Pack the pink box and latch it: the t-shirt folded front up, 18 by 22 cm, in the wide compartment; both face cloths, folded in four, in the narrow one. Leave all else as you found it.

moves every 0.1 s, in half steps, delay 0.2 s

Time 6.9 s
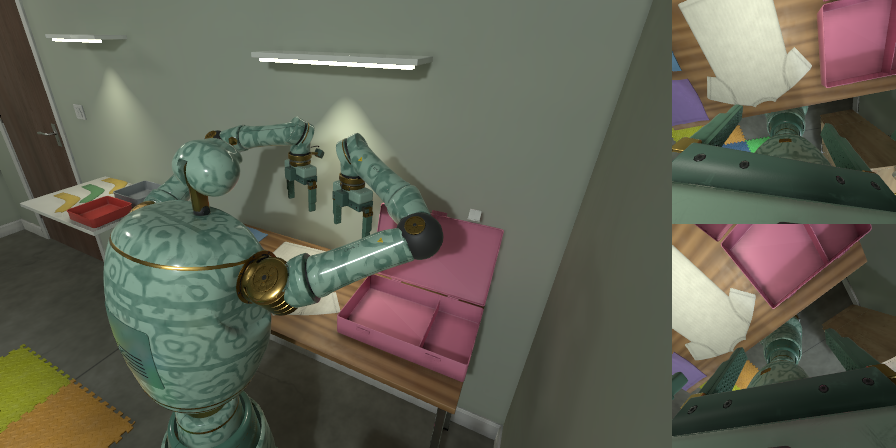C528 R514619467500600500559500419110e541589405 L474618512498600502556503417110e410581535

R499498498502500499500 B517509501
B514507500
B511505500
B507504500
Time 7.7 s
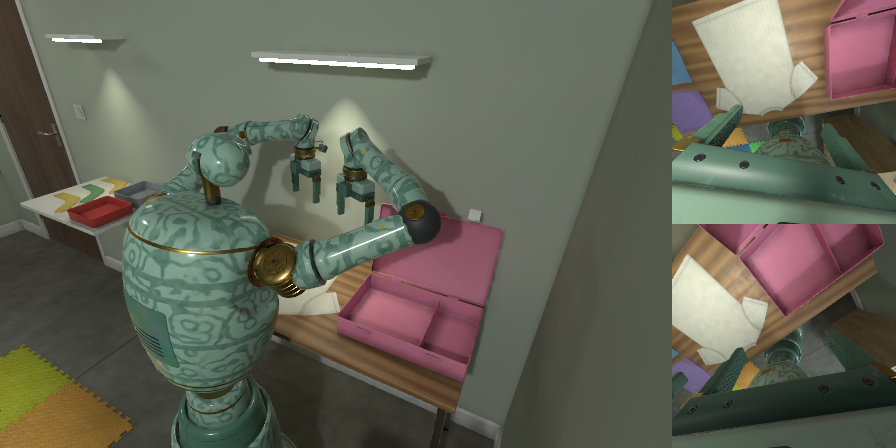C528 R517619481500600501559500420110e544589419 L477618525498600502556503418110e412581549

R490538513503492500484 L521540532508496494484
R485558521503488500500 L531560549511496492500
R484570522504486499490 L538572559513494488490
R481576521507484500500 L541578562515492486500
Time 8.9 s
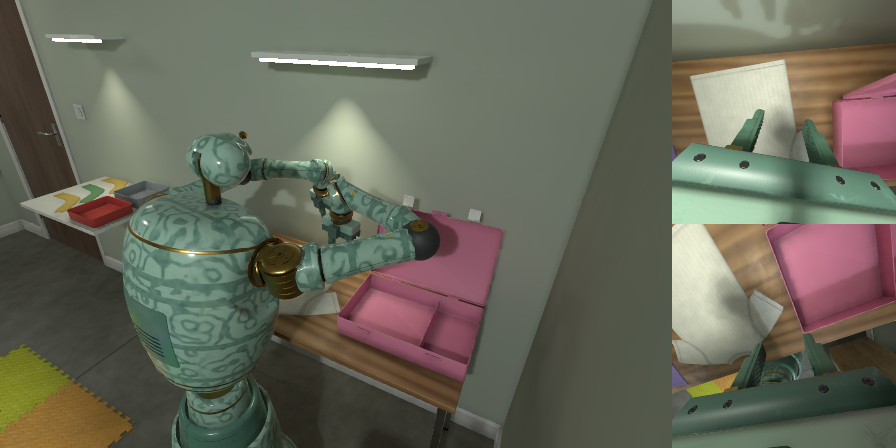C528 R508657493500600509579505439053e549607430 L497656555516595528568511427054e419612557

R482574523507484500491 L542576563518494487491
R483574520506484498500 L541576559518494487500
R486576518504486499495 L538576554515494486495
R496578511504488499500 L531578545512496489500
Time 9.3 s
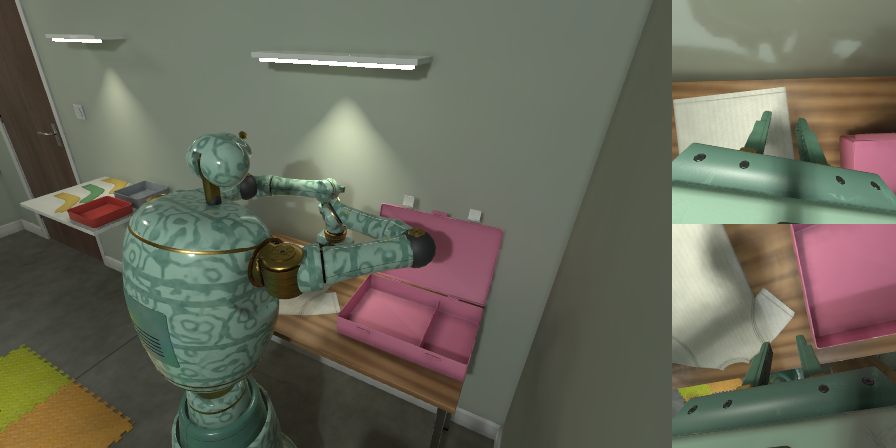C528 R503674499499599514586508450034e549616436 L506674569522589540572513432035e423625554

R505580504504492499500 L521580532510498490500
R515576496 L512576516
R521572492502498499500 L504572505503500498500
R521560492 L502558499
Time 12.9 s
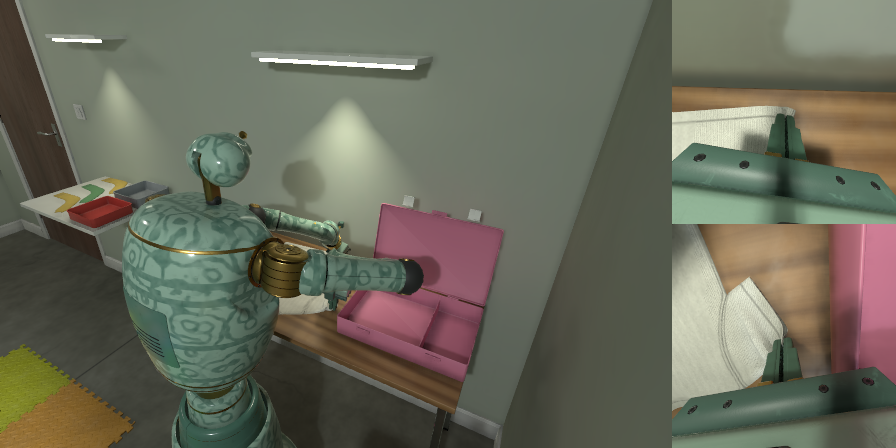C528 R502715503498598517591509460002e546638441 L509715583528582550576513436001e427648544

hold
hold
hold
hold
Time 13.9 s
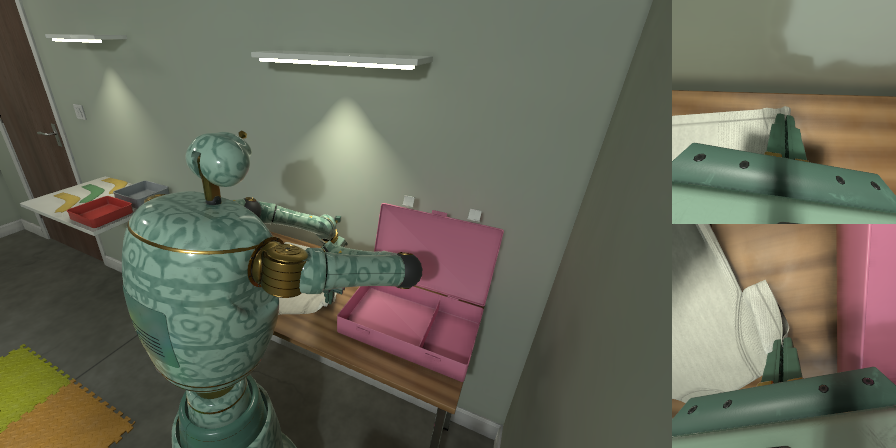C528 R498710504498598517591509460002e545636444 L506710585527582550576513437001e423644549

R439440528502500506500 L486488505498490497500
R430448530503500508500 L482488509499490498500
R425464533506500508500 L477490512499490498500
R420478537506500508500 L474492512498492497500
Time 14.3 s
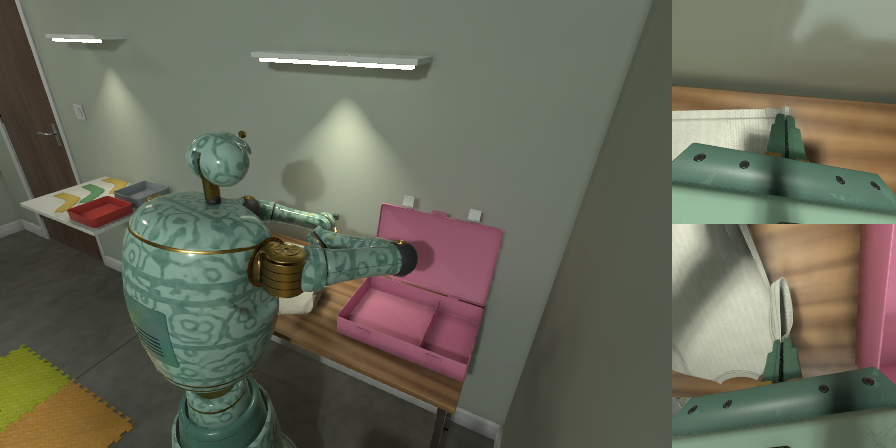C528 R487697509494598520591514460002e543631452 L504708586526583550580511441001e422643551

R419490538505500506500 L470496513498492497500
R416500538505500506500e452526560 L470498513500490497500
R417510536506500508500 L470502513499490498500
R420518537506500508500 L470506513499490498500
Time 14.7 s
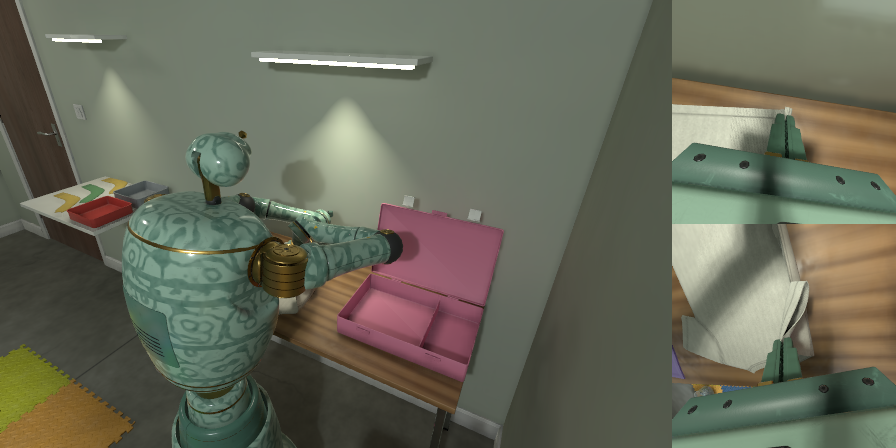C528 R470692517489597523590519460002e535632466 L499706588524583551584508447001e416643555

R422528536506500508500 L471510511499490498500
R427538532506500508500 L473514510499492498500
R439546528505500506500 L477518509499494498500
R449550523504500505500 L482520506499494498500
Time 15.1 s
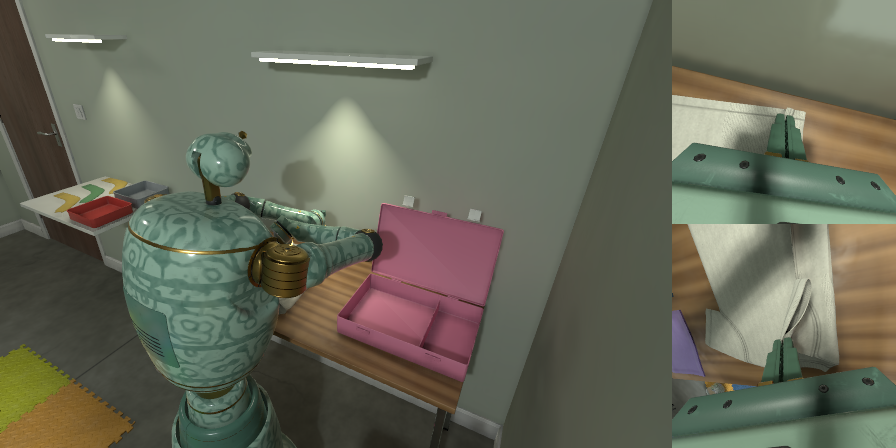C528 R452696525484595526588525461002e523638477 L492707591521583552588507453001e411644558

R461554519505500504500 L486520505
R472552513e472544499 L489518506499496498500
R480544507 L492516503
R486532505501500502515 L493510500500498500514
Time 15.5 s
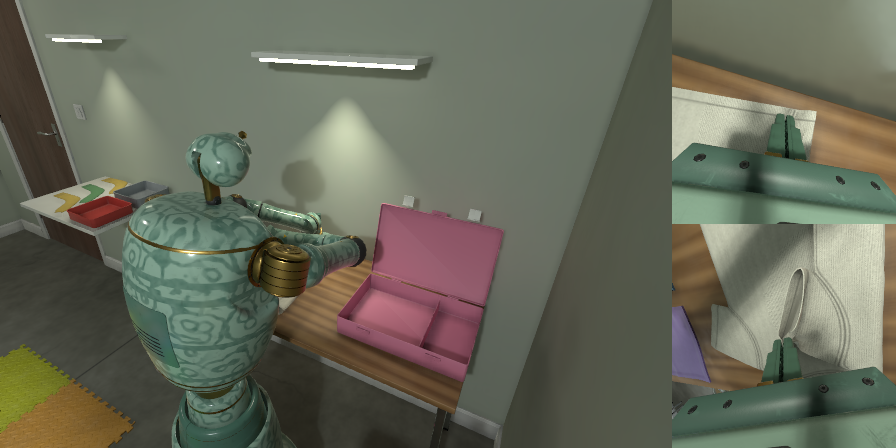C528 R440707531481594528587530461002e512647482 L488712593520583552590505457001e409646558

R491518504501500502509 L493504500500500500510
R491506502501500502512 L492502503500500500506
R491500502 L492500503
R494496502 L494496502e495492506
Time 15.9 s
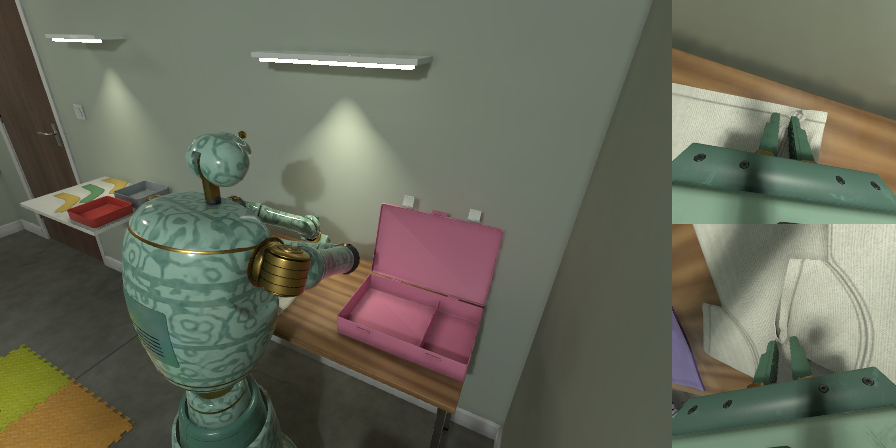C528 R437714533480594529587531461013e508653482 L486714593520583552591505458011e408647558

R497482502 L496480501e494484509
R503464500 L496464501e490480513
R515448494501500494500 L483448498e474472519
R535442487500502490500 L464440499497502502500
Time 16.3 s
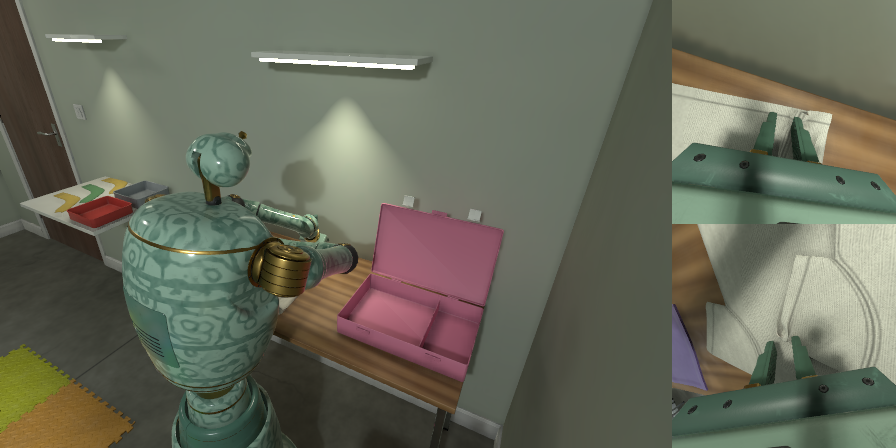C528 R435712533479593529587531461022e508652483 L485713594520583552591505458021e406645560

R565454477499502486500 L436452498492504503504
R592474469497500480504 L411470494491504504500
R606484469499500476500e557456470 L397480492489504506500
R609486472499502476500 L394482489489504506500
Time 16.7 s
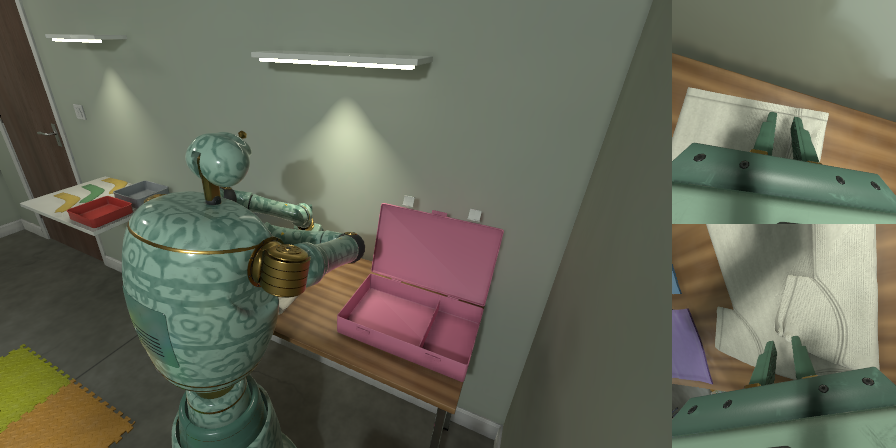C528 R443701530486594530588526461022e514642483 L477702594520584550590504457025e396639565

R608490485501502474500 L399484475488506507500
R607494503501502474500 L405488459486508508500
R600496531503502478500 L419494441485508506500e427480499
R589500556507500480500 L438502426485508506500
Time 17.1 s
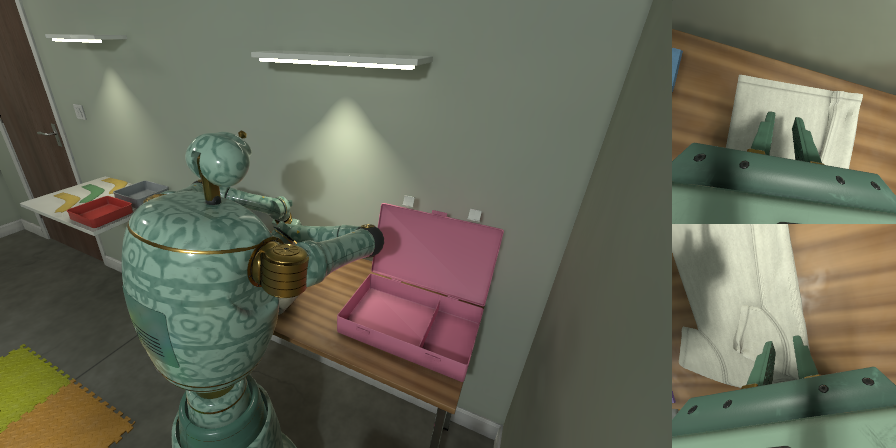C528 R467698525503595530591510460026e526632476 L455698591518589542588504453025e374635569

R573506575508500484500 L460508415483508508500
R558508589510500487504 L475512409483508508504
R549510593510498490500e477516519 L485514409484508505500
R546512595510498490500e472522523 L489514408485508504500
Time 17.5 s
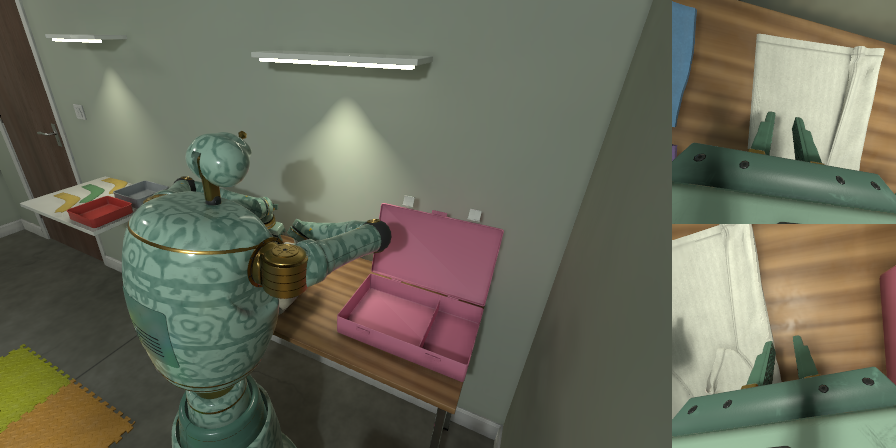C528 R486698536517592534592498460026e529628474 L441697576517593531585502447025e362632569

R544514597511498492500e467524527 L491514407486508505500
R545514598513498490500e461526529 L491512407486510505500
R545512598513500490500 L489512408486510505500
R542510593511498492500 L489512408486508505500
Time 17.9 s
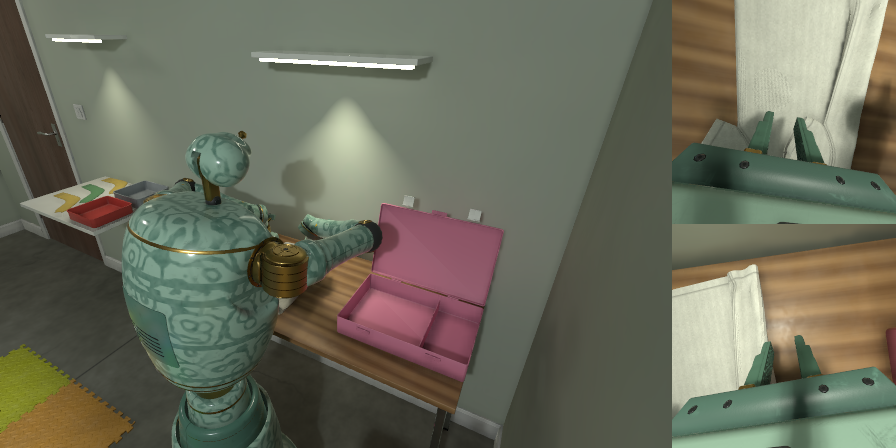C528 R496701557523588541592494461030e523632479 L438700556515597520581499442029e363634569

R533508578510498493500 L491510424488506504500
R524506557508500494500 L496506444490504503500
R513502530 L497504470
R502500509503498498500
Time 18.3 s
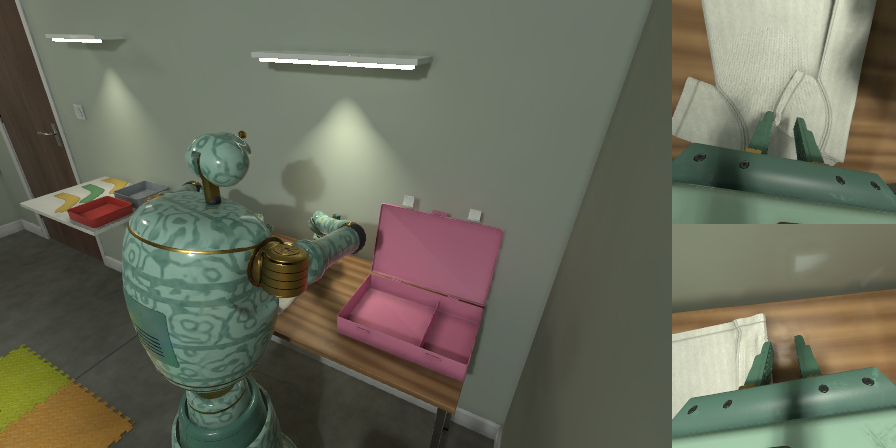C528 R506703577528584547592491461030e511637486 L436703537513599510578496437029e369637569

hold
L499498498
hold
L500498500500502500500 B500501501
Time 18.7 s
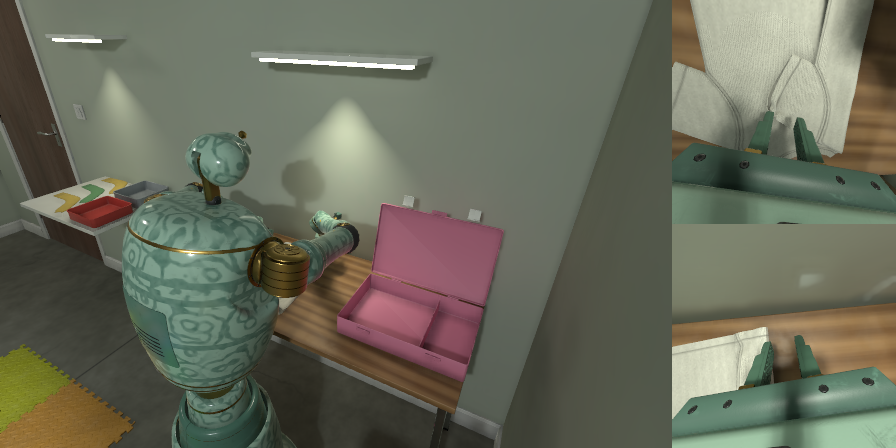C528 R507703581529582549592491461030e508638487 L436704534513599508577495437029e370638569

B500508510
B500520527
B500533542
B499541553
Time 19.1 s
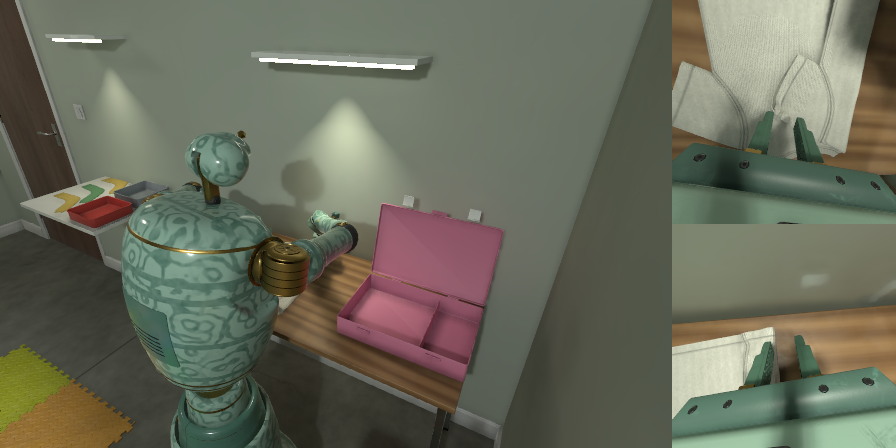C528 R503703585528582550593491463030e507638490 L433703535512599508578496438029e367638569

L496500500 B498543556
B499540552
B500532541
B500519525
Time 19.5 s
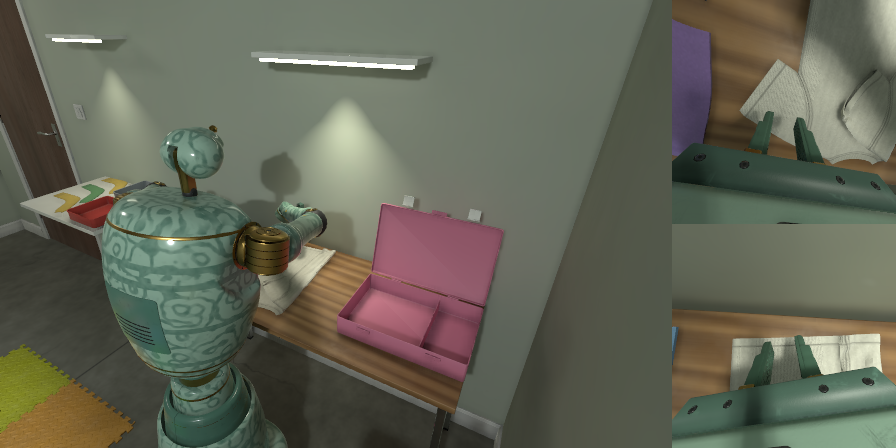C528 R462703607520582553597491479030e484638512 L401703548511599510587495451029e334638570

hold
hold
hold
hold
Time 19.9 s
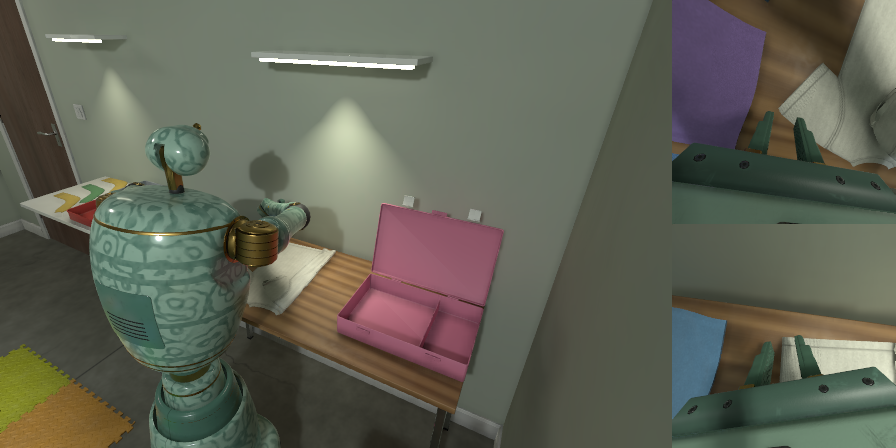C528 R447703614517582555598490484030e470638524 L389703551511599510590495456029e316638568

hold
hold
hold
hold
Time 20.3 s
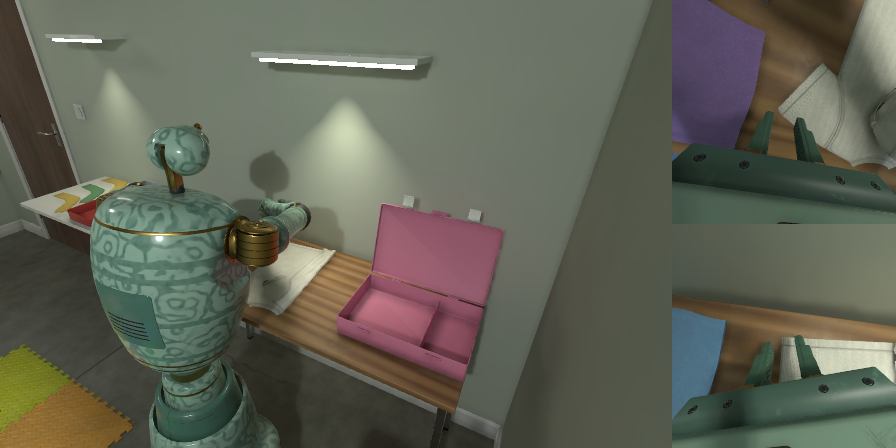C528 R446703614516582555598491485030e470638524 L389703551510599510590495457029e316638568

hold
R503520497 L503522497
R505540496 L509544496
R505546496500498500500 L510550498500498500500
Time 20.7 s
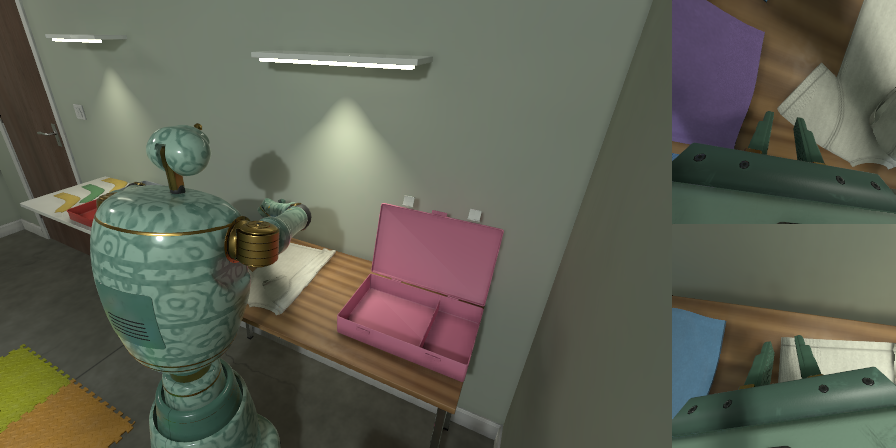C528 R447704614516582555598491485030e471638523 L389704551511599510590495456029e317638569

R505542496 L507546497
R503536497 L505536496
R500526500 L501526497
R500514500 L499514498
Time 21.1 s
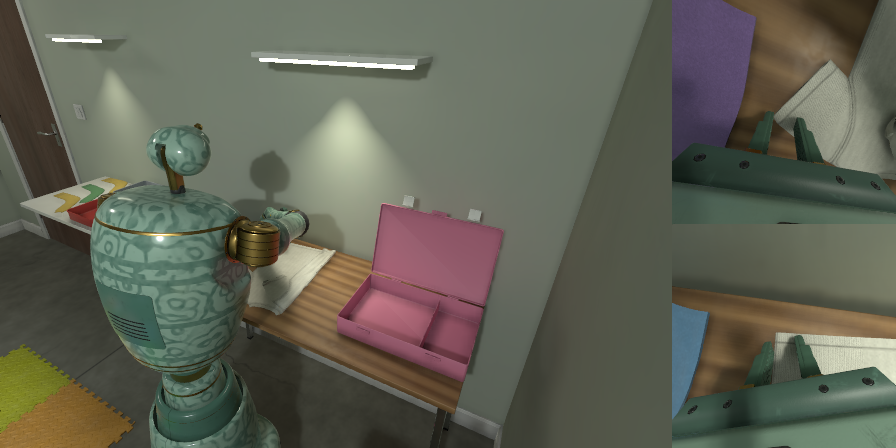C528 R448714613516582555598491485030e469644522 L391715550510599510590495457029e319645567

R501508497500500500490 L501504497500500500490
R504508498500500500490 L503504497500500500490
R510508498497500499492 L507504495499500498490
R514508496 L509504496499500498490
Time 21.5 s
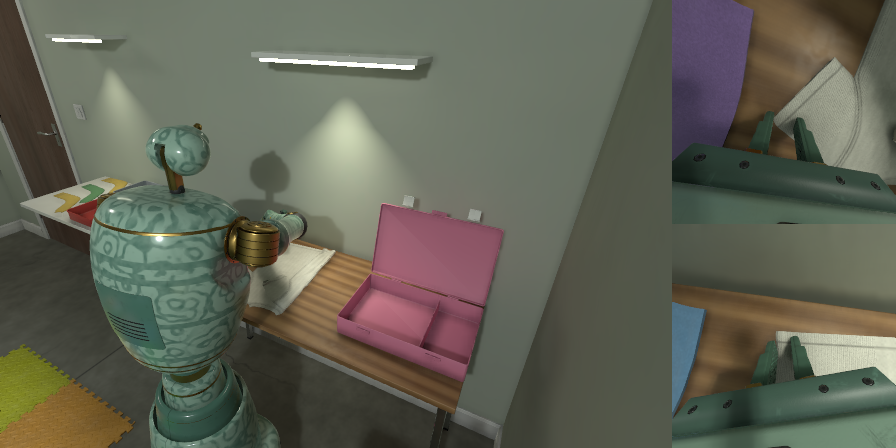C528 R448716614516582555599491486020e467646522 L391717550510599511590496457020e320647567

R514508498500502500493 L513504495499500498490
R516508498500502500494 L511504495500500500497
R512508497 L509504496500500500495
R510508498 L506504498499500498495
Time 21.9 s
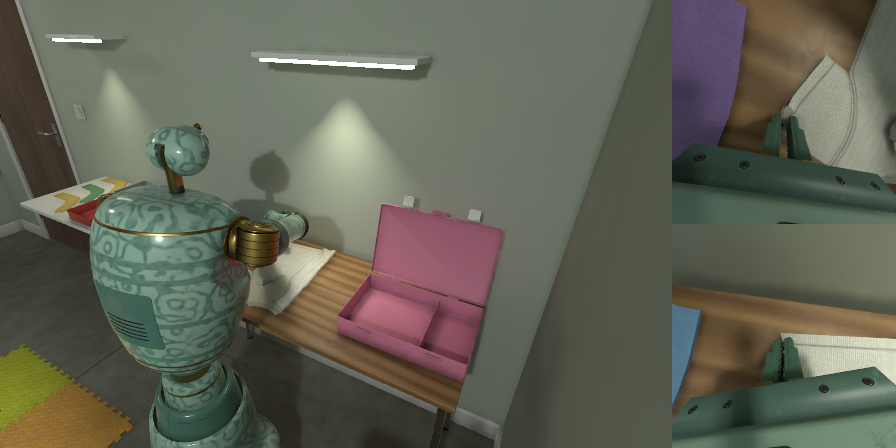C528 R450716613515582556599491486004e469646522 L393717549510599511590495457010e321647567

hold
hold
hold
hold
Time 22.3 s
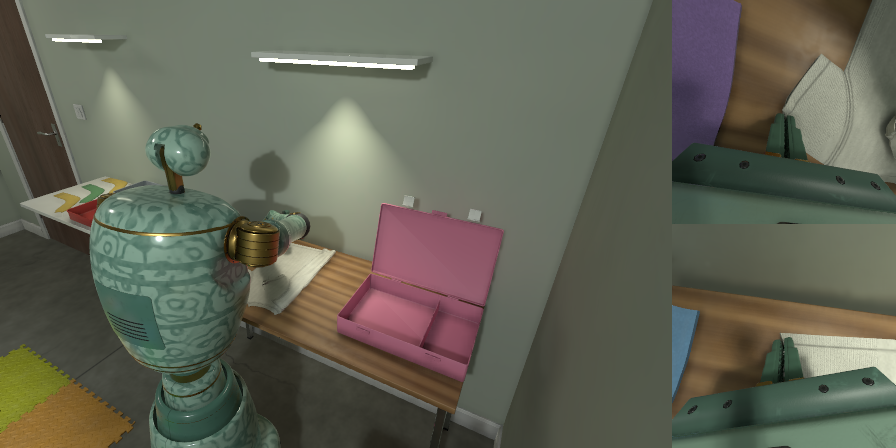C528 R451716613515582556599491486004e470646521 L394717548511599511590494457003e322648567

hold
hold
hold
hold
hold
L501504502
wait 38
R506506498 L502502499
R513494495 L509490496
R522478491 L517476493
R524466490500500500495 L520464492501500502500
R520464490 L520464490
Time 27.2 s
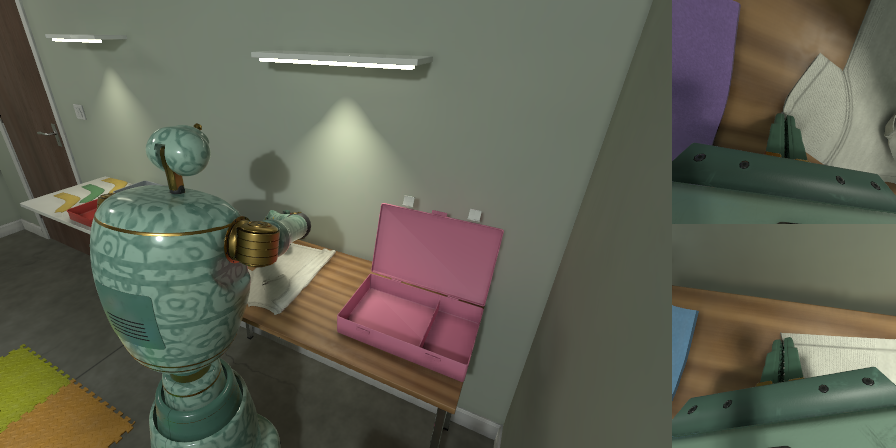C528 R452715613516582555598491485003e471645521 L395716548511599510590494457002e323647567

R510478494 L511478495
R504494498 L504494498
hold
hold
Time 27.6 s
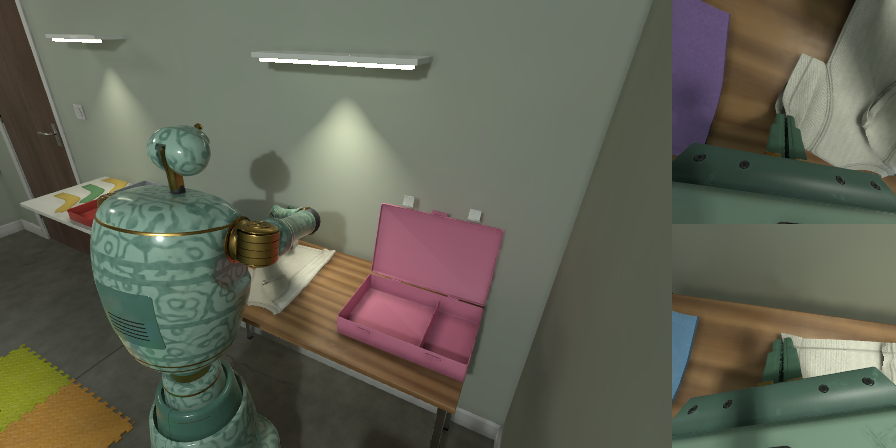C528 R456709611516582555599491485002e478640520 L399710547510599511590495457002e328644569

hold
hold
R501496497500502500500 L513484495499500498500
R503494497500504500500 L527466487498500496500
R507490497501506502500 L544452480498500494500
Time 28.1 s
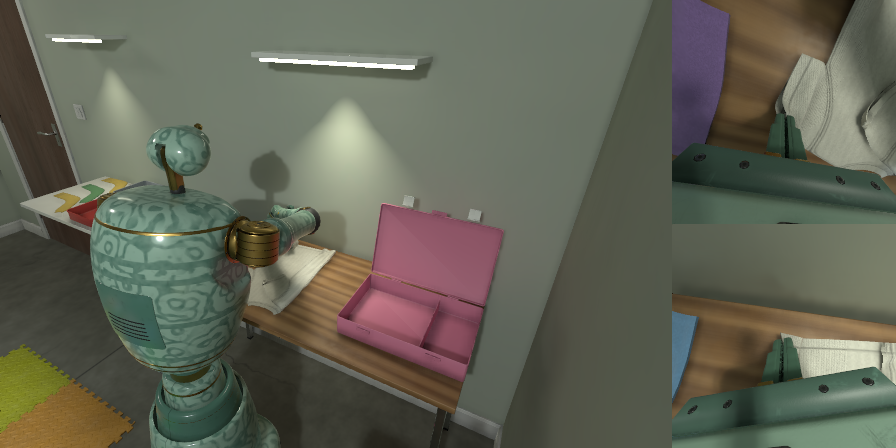C528 R456709611516582555598491485002e478640521 L399710547510599511590495457002e328644570

R509490496502510504500 L557444476499498492500
R515488494502510504500 L567448472498498490500
R521488489502510504500 L573460468496500491500
R527492487500510504500 L579474465496500491500
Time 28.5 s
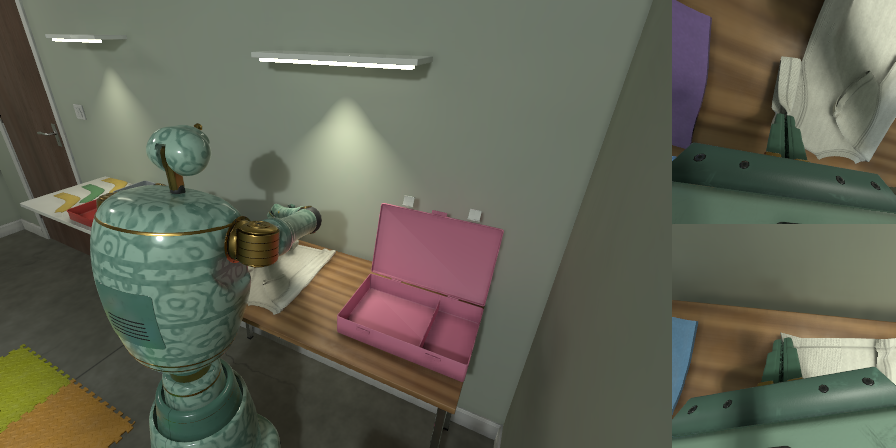C528 R457707610517582555598492480002e479639520 L408700543515598510590491458002e337639572

R529496486500510504500 L582486462499500492500
R531500487501510502500 L582498462499500492500
R531502487501512502500 L584508463498500490500
R529508486502510504500 L581518464497500488500
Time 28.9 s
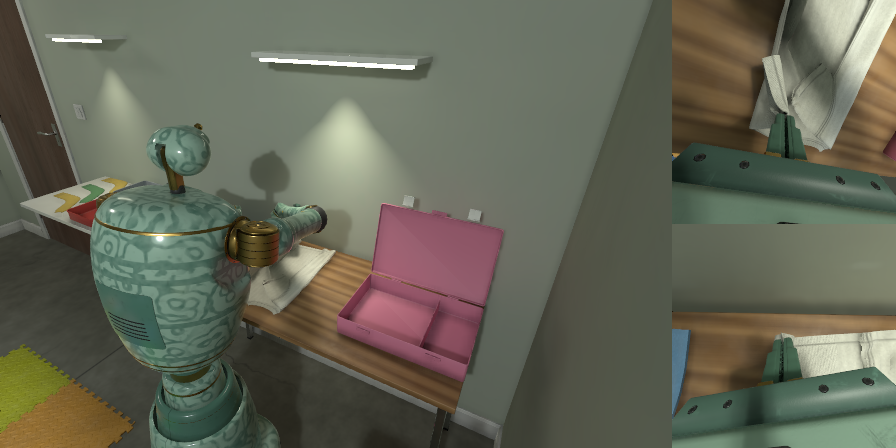C528 R463706608519582554596495473002e485638519 L425694535521598508590484458002e354637571

R529512486502510504500 L576526464498500490500
R525516487501508502500e516516487 L569536467499500492500
R521518489501508502500 L558546472499500492500
R516520491501506502500 L543552478498500494500
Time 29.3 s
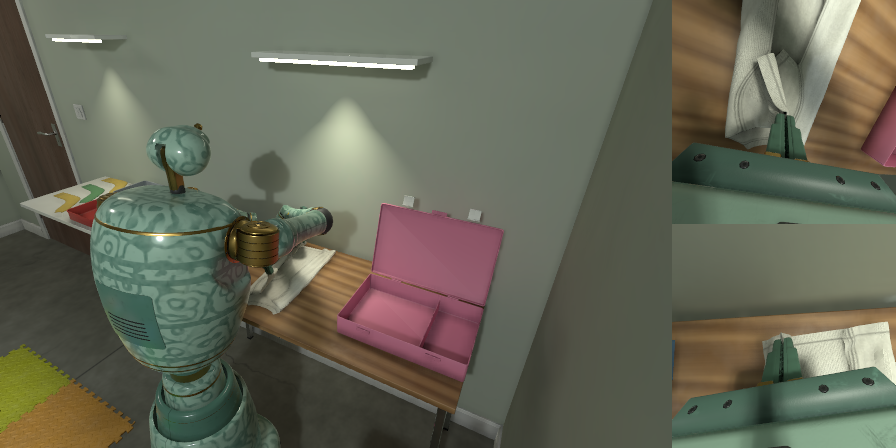C528 R470708605521582553594498465002e489638516 L443698528527596506588478459002e369643565

R512520493501504502500 L530552483498500494500
R509516496 L521544489
R507512497500502500514 L515532494501500497509
R505506496500502500509 L509518496501500497500
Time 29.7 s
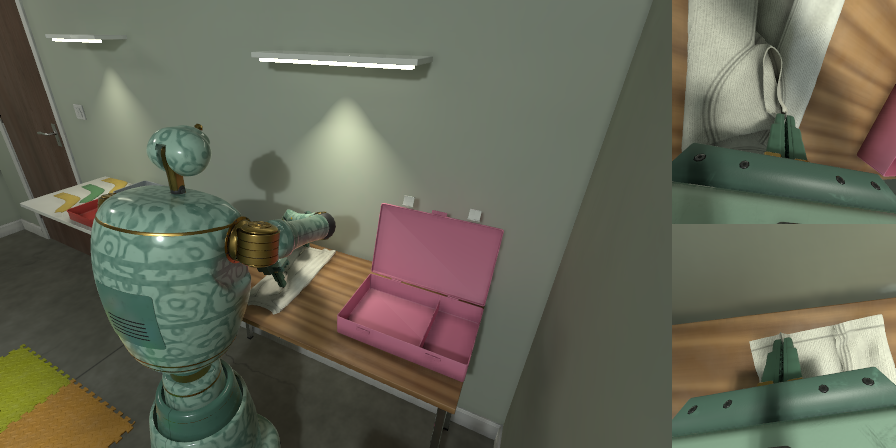C528 R474712603522582552592499461002e491642514 L453709522530595504588474459002e376652558

R507502495500500500520 L505506496499500498511
R507500495500500500500 L505500496
R505496496 L507496497
R504480498 L506482498
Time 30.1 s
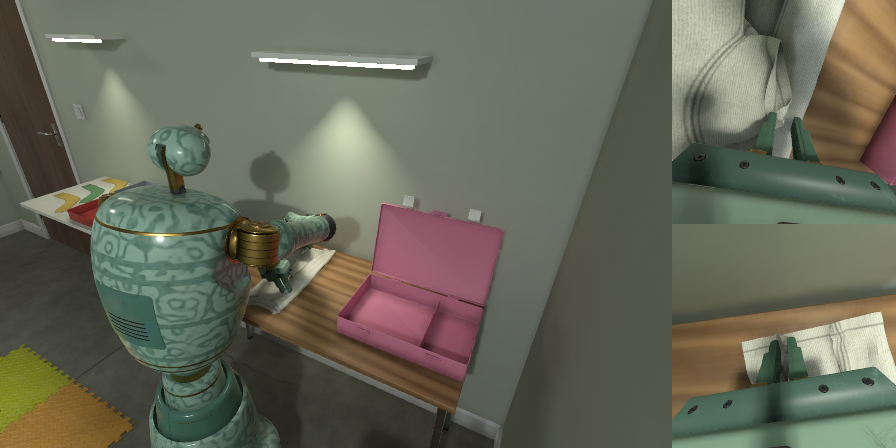C528 R475714602523582552592499460019e491643513 L456713521532595504587473459022e377655556

R501462497 L498464501502502499500
R503448481498508505500 L483448507504508500500
R504442462496514510500 L469444513504516500505
R504458442496522517505 L451462518507524501500
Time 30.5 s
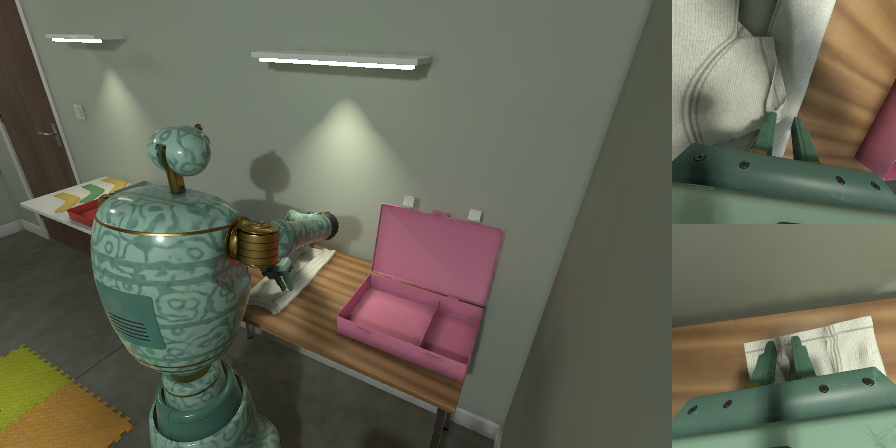C528 R476710601523582552592500460022e494640513 L456709521532595505587473459022e378653557

R504478427493528520503 L438482523509530501500
R504488420492530523500 L433490526512532502500
R502490421492530523500 L433492526512532502500
R504490420492530523500 L435494525510534502500
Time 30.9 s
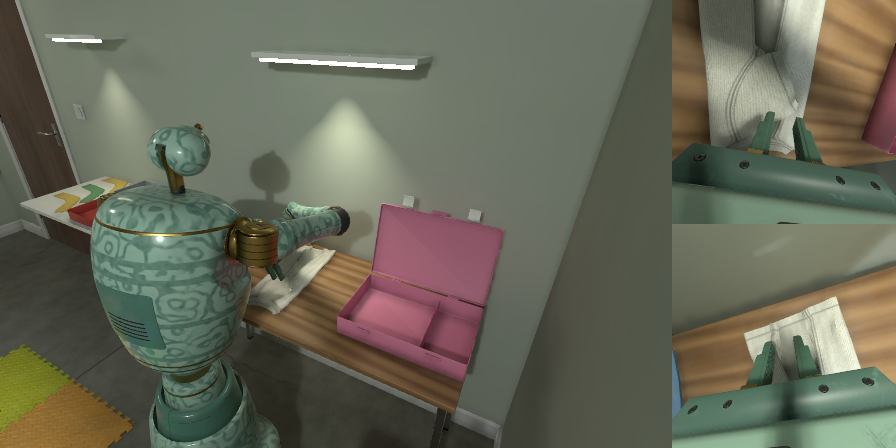C528 R477701589521586546584508446026e503634507 L447701525533594504578475443027e369647564

R500490422492530523500 L435494525510534502500
R496494422492532523500 L436494522510534502500
R490496424492532523500 L440496516512534502500
R483498427492530523506e524516458 L444498512512532502500
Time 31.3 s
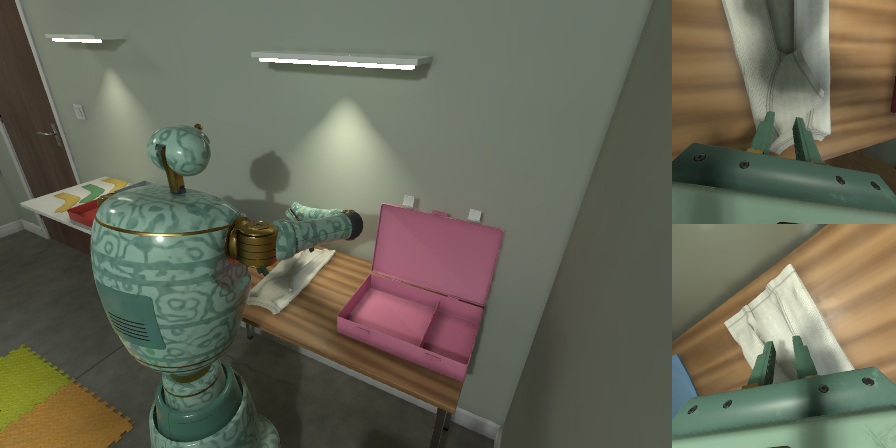C528 R478699572515592537567518428025e513633497 L433699532533594504562481424027e355644569

R476500427492530523503 L448500511509532501505
R469502431492530523500 L456502508509534501500
R462504434491530521500 L460506502512534502500
R454508435491530521500 L462508498512532502500
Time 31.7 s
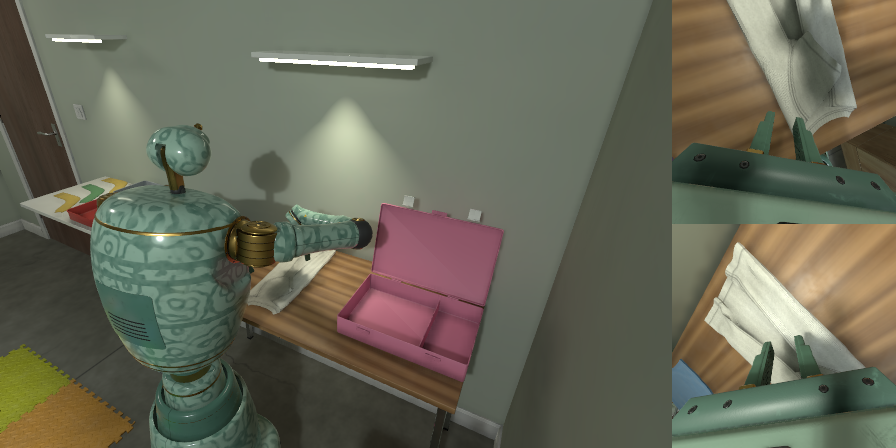C528 R475699555507595530545524414028e518635488 L421698535534594503540488409031e341642571

R448510437494530522500 L467508494509532501500
R441510440494530522500 L472508490509532501500
R436512444492530523503 L478512488512532502500
R433514443492530523500 L479514487512532502503
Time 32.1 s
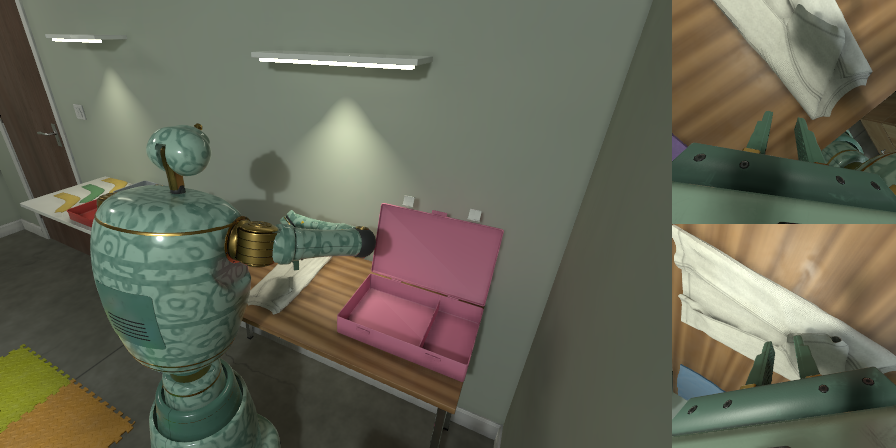C528 R465701540497597525520525405028e520640482 L413699535534594501515496401032e333641571

R433514443494530522500 L477512486509532501500
R433514443494530522500 L476512484509534501497
R434514445494528522500 L479514485511532500500
R445512456495524519500 L484510487509526501500
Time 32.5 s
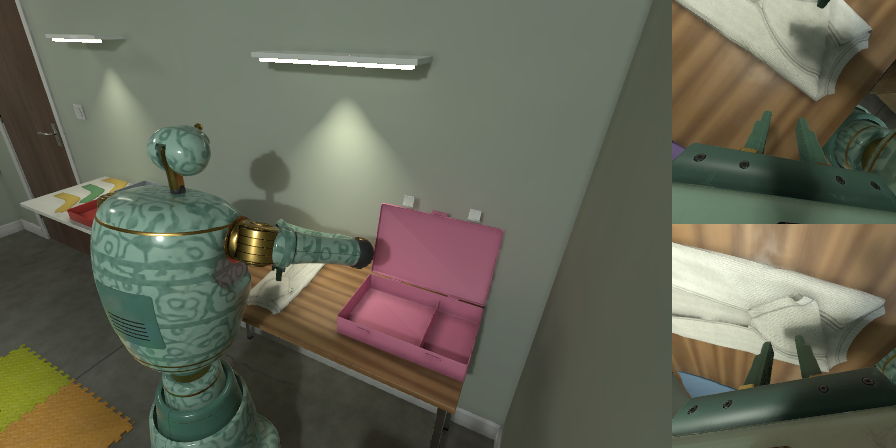C528 R450704527486597522493521402031e518648480 L409702532534594500490504401035e330642570

R458508467495518515500 L487506490504520500500
R478502483 L494504496503510501500
R493500494 L497502499
R499500498500500500500
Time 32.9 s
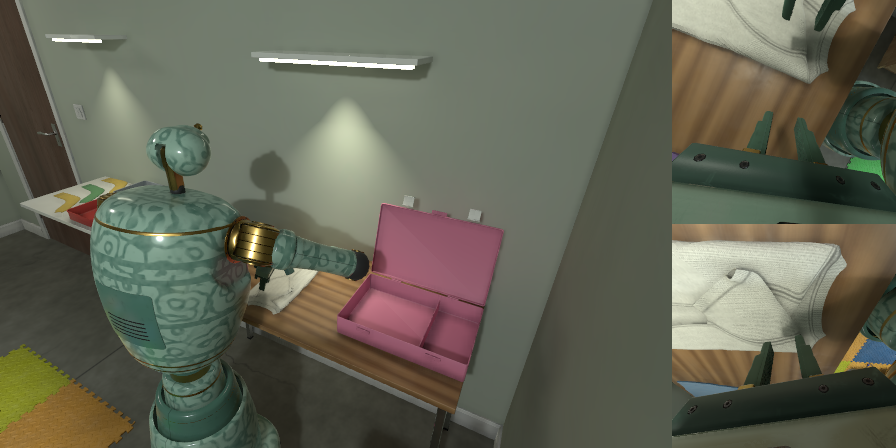C528 R438707517477595521473515405031e515656478 L405704530534594499470510405031e328643570

hold
hold
B497493493
B493482483
B489473474
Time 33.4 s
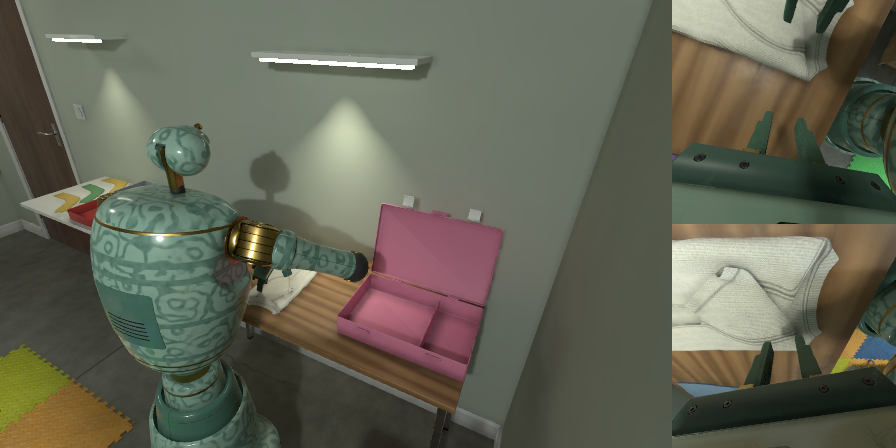C528 R437707517476595521472514405031e515657478 L405704529533594499469510405031e328643570

B487469469
B487470469
B490476476
B494486487
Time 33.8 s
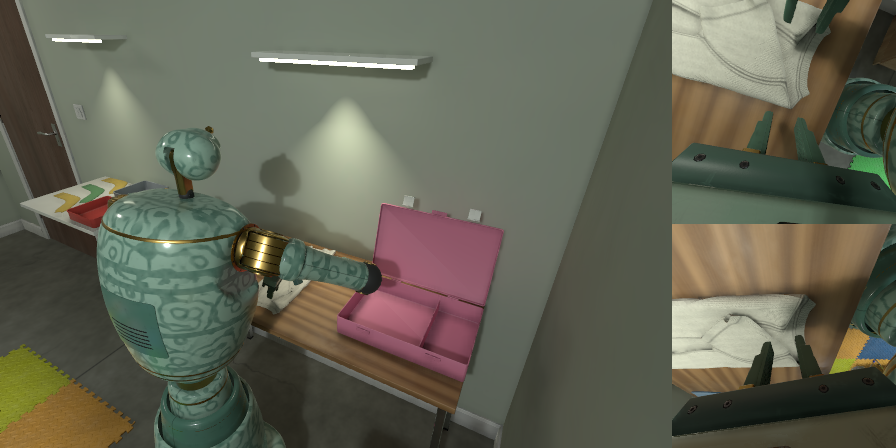C528 R450707505478595523465514407031e525657460 L419704520533594497462510408031e345643566

hold
hold
hold
hold
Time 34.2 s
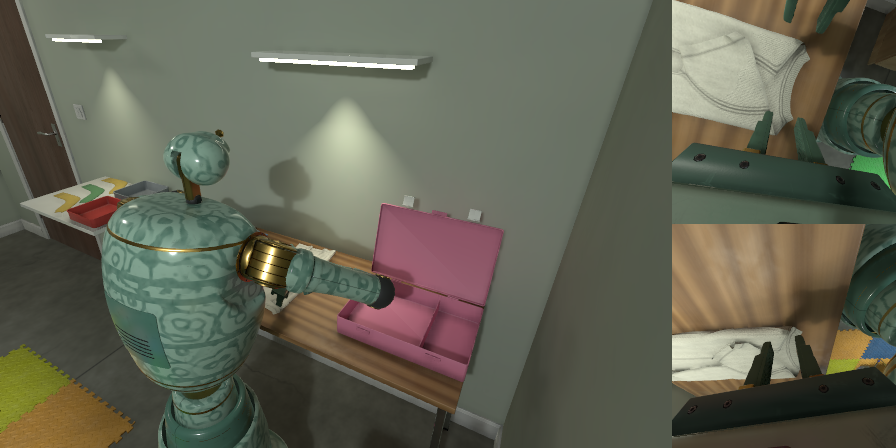C528 R457707496479595524461514409031e530657448 L427704513533594495458510410031e355643562

hold
hold
hold
hold
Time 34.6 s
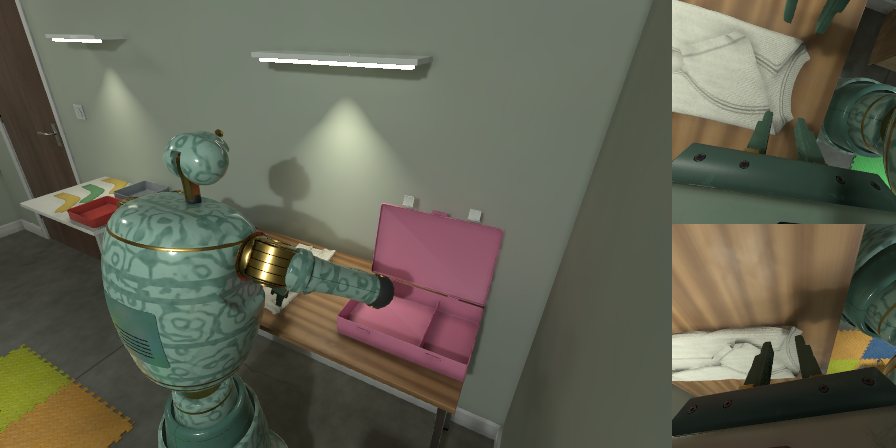C528 R457707496479595524461514409031e530657448 L427704513533594495458510410031e355643562

R499502498 L498502501
R490518499500502500500 L492520507500502500500
R481534499498504501500 L485538511502504499500
R478540498498504501500 L484542512502504499500
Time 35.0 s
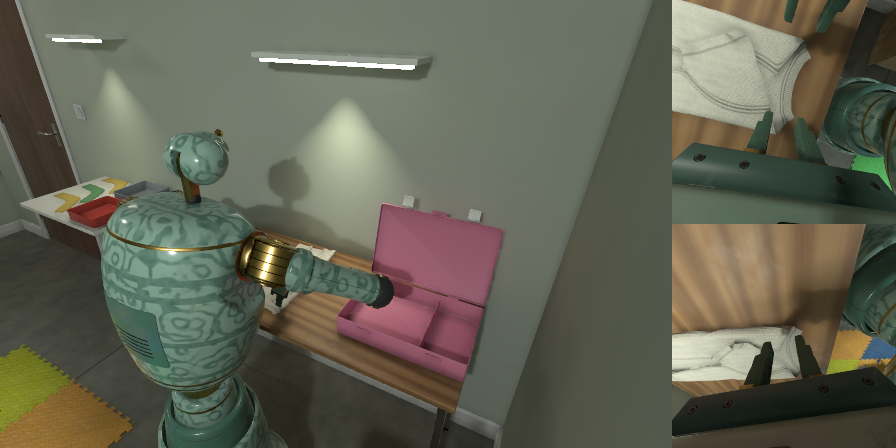C528 R457707496479595524461514409031e530657448 L426705514533594495458510410031e355643562

R481538499500504500500e490508515 L486540512502504499500
R490532499e498492517 L492534507
R496524497e501492511 L497524502
R499512498e502496503 L499512498
